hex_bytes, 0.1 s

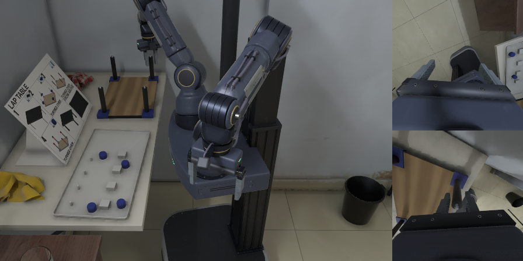R -223 806 1685, 5 100 -9, 88 0 47, 36. L 47 649 657, 0 100 0, -89 0 45, 110. Base. Camera 918, 0 59 81, 100 0 0

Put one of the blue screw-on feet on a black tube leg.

7F07F97A6800800800ABF800800800800800800000800800800
